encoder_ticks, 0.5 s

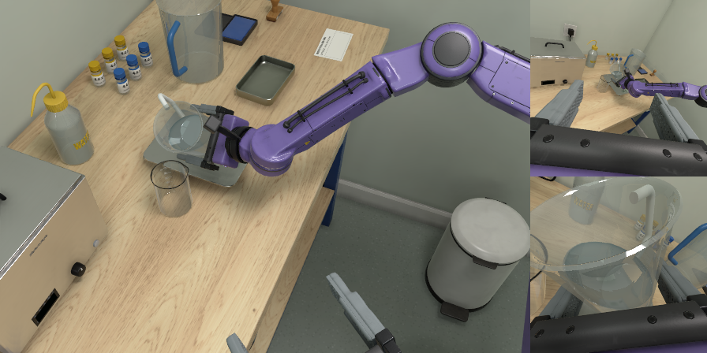R joints 104 15 47 69 16 57 58, 784 -162 93, 92 -19 -34, 5 -80 60, 92. L joints 143 104 81 132 102 61 -8, 418 269 408, 73 -65 -23, -61 -76 22, 94. Torso joints 756. Camera 365 457 851, 24 -58 -77, -92 -39 0
3227,2216,2584,2838,2226,2700,2706,92,3678,3231,2970,3547,3212,2746,1953,94,756

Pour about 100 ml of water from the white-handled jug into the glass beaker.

3252,2151,2507,2822,2221,2773,2587,83,3678,3233,2971,3548,3213,2747,1952,94,756
